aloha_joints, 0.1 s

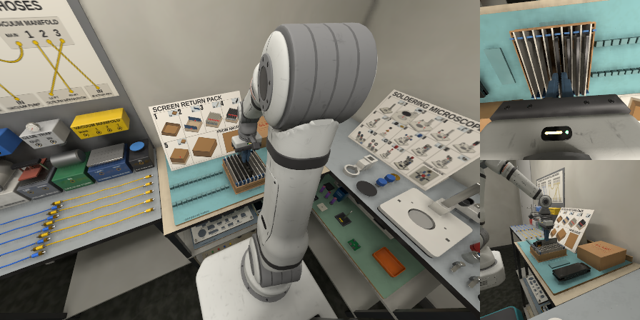R joints 15 6 124 2 50 -16, 436 -92 109, 0 3 -100, 0 100 3, 6. Torso joints 380. Base. Head -23 46. Camera -2 119 612, 64 -27 -72, -39 -92 0
[0.257, 0.113, 2.163, 0.038, 0.875, -0.278, 0.05, 0.380, 0.000, 0.000, 0.000, -0.399, 0.809]

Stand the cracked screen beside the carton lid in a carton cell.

[0.257, 0.130, 2.177, 0.040, 0.842, -0.280, 0.04, 0.380, 0.000, 0.000, 0.000, -0.399, 0.809]
